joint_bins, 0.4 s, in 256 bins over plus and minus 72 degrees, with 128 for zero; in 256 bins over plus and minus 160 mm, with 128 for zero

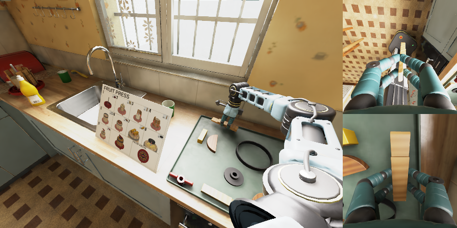R joints 65 79 -79 60 -87 76 -130, 418 -626 962, 1 1 -100, 34 -94 0, 25, tips 19 -20 130, 19 21 130, -19 20 130, -19 -21 130. L joints 108 72 -106 135 -74 88 4, 310 217 1080, -18 -7 -98, 53 -85 -3, 0, tips 19 4 129, 19 -5 130, -19 -8 130, -19 12 131. Torso joints 795. Base. Head -34 40. Camera 124 -49 1506, 64 -43 -64, -56 -83 0

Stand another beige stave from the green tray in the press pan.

135 140 138 161 141 146 123 24 128 128 128 128 128 128 128 128 128 128 128 128 128 128 128 128 128 128 128 0 128 128 128 128 128 128 128 128 128 128 128 128 128 128 128 128 128 128
